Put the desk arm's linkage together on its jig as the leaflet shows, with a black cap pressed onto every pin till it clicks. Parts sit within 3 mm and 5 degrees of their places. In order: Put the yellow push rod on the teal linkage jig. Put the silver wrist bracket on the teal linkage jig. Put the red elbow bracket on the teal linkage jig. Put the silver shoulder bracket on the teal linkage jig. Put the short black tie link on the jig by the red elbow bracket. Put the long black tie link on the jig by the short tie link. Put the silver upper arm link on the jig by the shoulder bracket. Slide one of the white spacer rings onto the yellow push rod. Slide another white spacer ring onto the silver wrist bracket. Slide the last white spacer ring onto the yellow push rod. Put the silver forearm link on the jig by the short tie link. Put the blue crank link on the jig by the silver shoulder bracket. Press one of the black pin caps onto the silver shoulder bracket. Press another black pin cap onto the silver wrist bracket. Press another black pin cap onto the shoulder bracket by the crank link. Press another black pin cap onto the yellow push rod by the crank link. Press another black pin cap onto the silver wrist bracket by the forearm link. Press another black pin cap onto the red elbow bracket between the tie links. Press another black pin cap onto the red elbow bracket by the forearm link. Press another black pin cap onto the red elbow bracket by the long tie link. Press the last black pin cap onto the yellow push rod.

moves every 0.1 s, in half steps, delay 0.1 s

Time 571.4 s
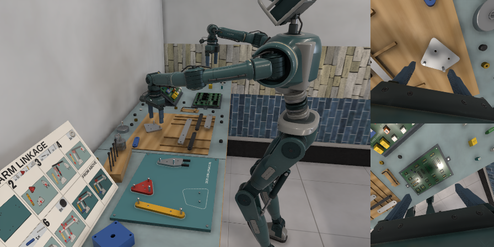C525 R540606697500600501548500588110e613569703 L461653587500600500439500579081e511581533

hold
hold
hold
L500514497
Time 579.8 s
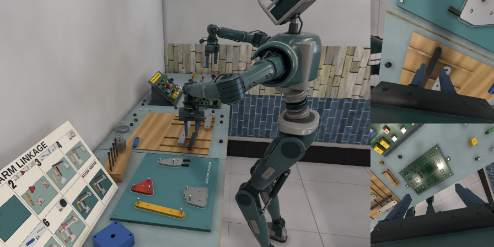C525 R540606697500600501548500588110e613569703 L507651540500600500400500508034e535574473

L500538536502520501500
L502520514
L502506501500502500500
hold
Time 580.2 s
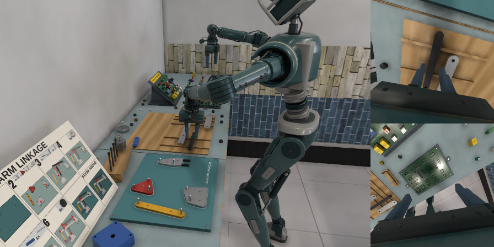C525 R540606697500600501548500588110e613569703 L508656545499600500401499517034e532575477

hold
L500508500
L501518498
L501522498
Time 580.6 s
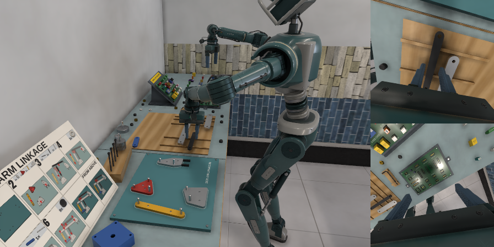C525 R540606697500600501548500588110e613569703 L508658545499600500401499517034e531576478

L501520498501502498478
L501514498
L500506500502500501500
hold
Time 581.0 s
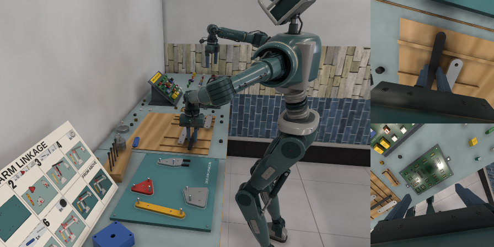C525 R540606697500600501548500588110e613569703 L508660545500600501402499518020e531577478

L502502501
hold
hold
L499478494500498500500
L498456486500494500500
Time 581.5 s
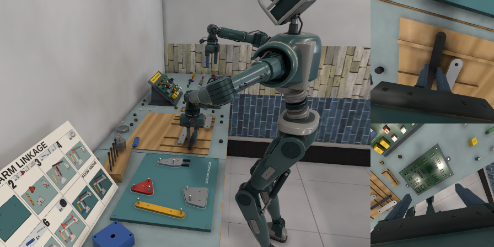C525 R540606697500600500548500588110e613569703 L508660545499600501402499517020e532576477

L488452463500482500500
L484462439498470499500
L479474423500464500500
L480486419500462500500
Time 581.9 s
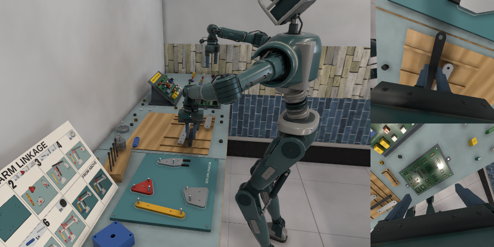C525 R540606697500600500548500588110e613569703 L505651535499600501400499501020e540572469

L480496419500462500500
L478498417500462500500
L478500417500462500500
L478500417498462499500
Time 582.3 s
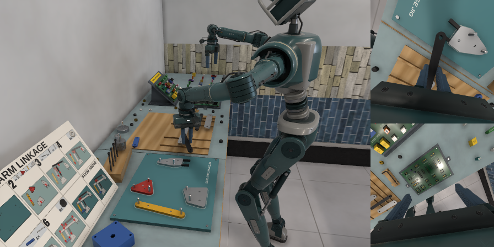C525 R540606697500600500548500588110e613569703 L500650517499600501404499473020e549569463

L478500417498462499500
L478498420499462502500
L478498420499462502500
L480498419500460500500
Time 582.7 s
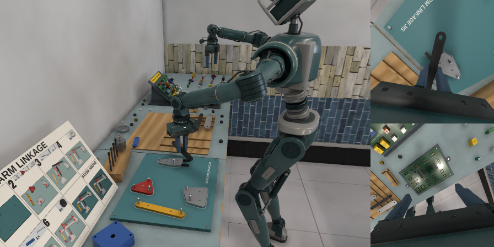C525 R540606697500600500548500588110e613569703 L495650500499600500415499447020e555567460

L478500417500460500500
L477500419499462502500
L478500420499462502500
L480500419500462500500
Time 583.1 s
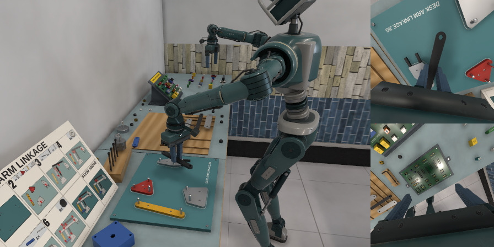C525 R540606697500600500548500588110e613569703 L490650482499600500434499425020e557565459

L480502419500462500500
L478506420500464500500
L481514430500468500500
L484518442500472500500
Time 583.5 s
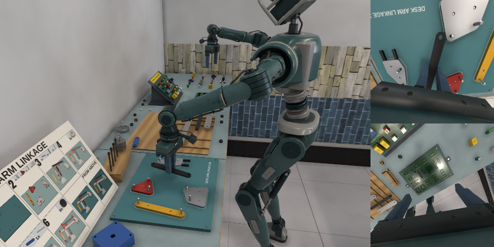C525 R540606697500600500548500588110e613569703 L486651465500600500458500409020e555566460

L490512467497484500500
hold
L500500500
hold
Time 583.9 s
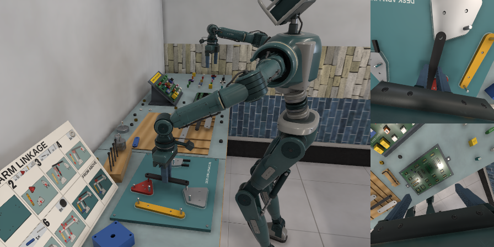C525 R540606697500600501548500588110e613569703 L484653459500600499467499406020e553567461

hold
L502506501502500501500
L503510500
L501512498
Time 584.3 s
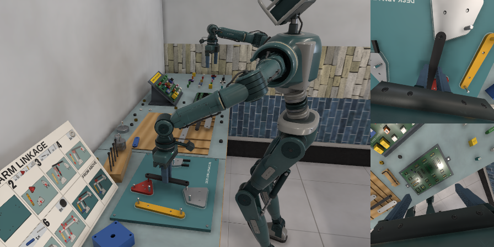C525 R540606697500600501548500588110e613569703 L484655459499600500467499406020e553567461

L500512500
L500514500
L500516500
L500514500
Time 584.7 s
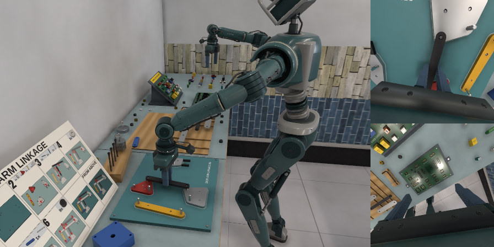C525 R540606697500600501548500588110e613569703 L484658459499600500467499406020e552568462

L500512500
L500508500
hold
hold
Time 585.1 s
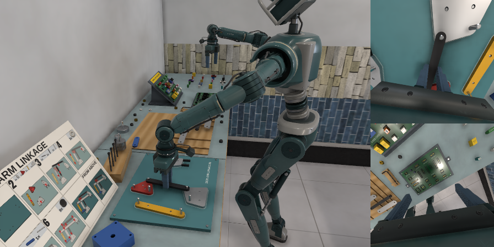C525 R540606697500600500548500588110e613569703 L484659459499600500467499406020e551568462

L500502500500502500514
L500502500500502500509
hold
hold
L500486503
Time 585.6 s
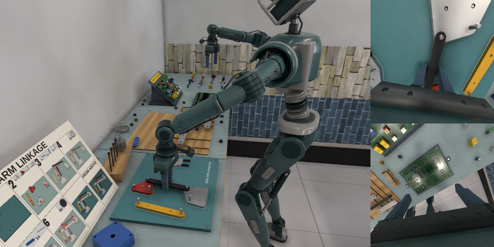C525 R540606697500600500548500588110e613569703 L484660459499600500466499406029e551568462

L503466510500502500500
L508456529500508500506
L513464555500516500500
L517478579501522498500
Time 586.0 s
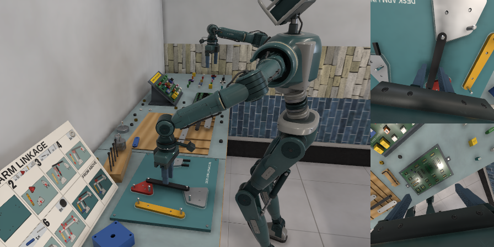C525 R540606697500600501548500588110e613569703 L485653463499600500462499407035e555566460

L522488593501526498500
L524494600500528500500
L523498604500530500500
L524502607500530500500
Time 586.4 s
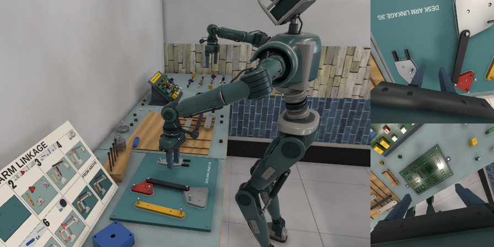C525 R540606697500600501548500588110e613569703 L490650483499600500445499417035e556565460

L524502607501530498500
L524500607501530498500
L524500607500530500500
L524502607500532500500
